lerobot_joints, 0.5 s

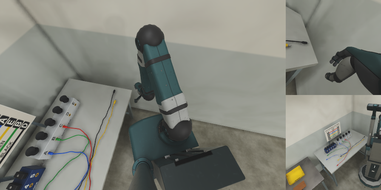R joints -9 48 143 -60 0, 449 79 143, 21 3 -98, 97 16 21, 34, tips 15 22 124, 24 71 125, 7 71 125. Torso joints 815. Base. Head -15 62. Camera -4 157 928, 45 -12 -88, -25 -97 0
{"j1.pos": -9.2, "j2.pos": 48.4, "j3.pos": 142.9, "j4.pos": -60.3, "j5.pos": 0.1, "grip.pos": 35, "thumb_x.pos": 14.9, "thumb_y.pos": 22.3, "thumb_z.pos": 124.4, "index_x.pos": 23.9, "index_y.pos": 71.0, "index_z.pos": 125.0, "middle_x.pos": 6.6, "middle_y.pos": 71.1, "middle_z.pos": 125.0, "t1.pos": 815.2, "forward.pos": 0.0, "left.pos": 0.0, "turn_left.pos": 0.0, "pan.pos": -14.7, "tilt.pos": 62.3}

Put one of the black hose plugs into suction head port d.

{"j1.pos": -9.4, "j2.pos": 48.3, "j3.pos": 142.8, "j4.pos": -60.2, "j5.pos": 0.2, "grip.pos": 36, "thumb_x.pos": 14.8, "thumb_y.pos": 22.4, "thumb_z.pos": 124.4, "index_x.pos": 23.9, "index_y.pos": 71.8, "index_z.pos": 125.1, "middle_x.pos": 6.6, "middle_y.pos": 71.0, "middle_z.pos": 125.0, "t1.pos": 815.2, "forward.pos": 103.9, "left.pos": 11.9, "turn_left.pos": 13.7, "pan.pos": -14.7, "tilt.pos": 62.2}
